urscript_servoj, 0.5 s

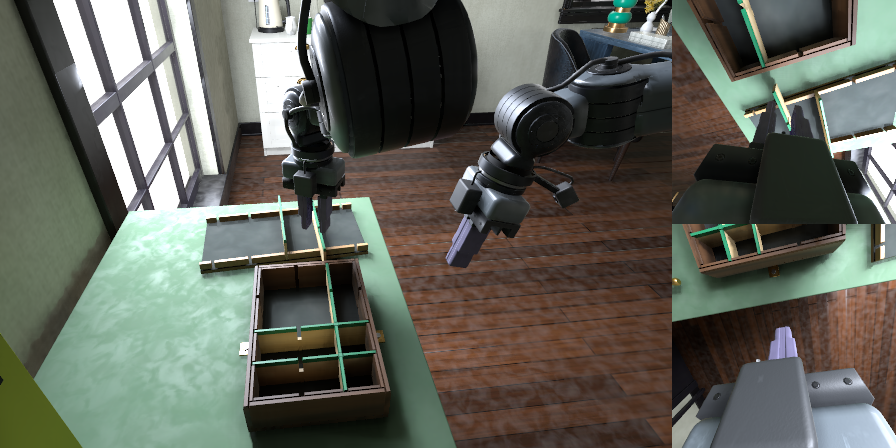R joints -8 22 -65 102 -18 -64 -6, 125 29 148, 0 25 -97, 100 0 0, 0. L joints -17 -10 0 91 31 -72 121, 298 225 108, 0 0 -100, 45 89 0, 24. Torso joints 693. Camera -300 254 518, 82 -9 -57, -11 -99 0
servoj([-0.1369, 0.3873, -1.1308, 1.7794, -0.3162, -1.1133, -0.1016]) # right
rq_move(255) # right
servoj([-0.2971, -0.1717, 0.0049, 1.5948, 0.5375, -1.2546, 2.1040]) # left
rq_move(189) # left
set_torso([0.693])

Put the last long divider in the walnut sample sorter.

servoj([-0.1373, 0.3872, -1.1285, 1.7784, -0.3187, -1.1123, -0.1016]) # right
servoj([-0.1000, -0.1977, 0.0327, 1.4257, 0.6560, -1.2533, 2.3405]) # left
